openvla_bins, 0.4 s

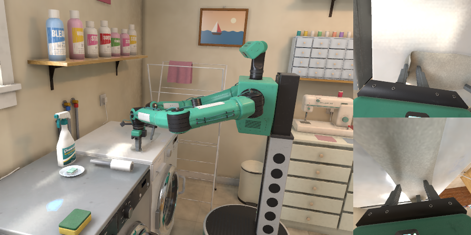R -196 125 1673, -15 93 -33, 98 10 -18, 62. L -221 177 1515, -4 96 28, 20 -27 94, 23. Camera 603, 4 -96 -27

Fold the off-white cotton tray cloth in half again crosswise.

128 133 129 128 128 128 143 130 124 136 126 128 128 16
